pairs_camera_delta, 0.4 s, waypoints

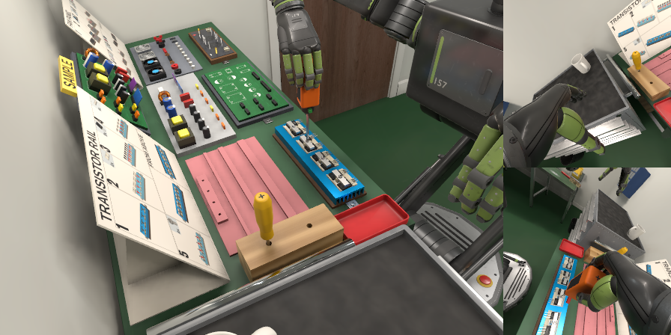R 124 -195 796, 16 73 67, 18 64 -75, 36, tips 15 21 124, 22 71 126, 4 72 125, -12 63 121, -27 67 109. L 273 7 407, 10 73 68, 87 -40 30, 96, tips 15 12 123, 21 -106 124, 4 -106 125, -13 -107 122, -28 -104 102. Base. Camera 1431, -10 -73 -68

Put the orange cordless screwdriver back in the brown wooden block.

R: position x=+1 y=+1 z=+2 rotation rx=-1.9 ry=-13.3 rz=-12.3 grip=-15 thumb thumb_x=+3 thumb_y=+41 thumb_z=-16 index index_x=-2 index_y=-24 index_z=-7 middle middle_x=+1 middle_y=-15 middle_z=-6 ring ring_x=+1 ring_y=-3 ring_z=-1 little little_x=+0 little_y=+0 little_z=+0 | L: position x=+0 y=+0 z=+0 | base forward=+0 left=+0 turn_left=+0.0
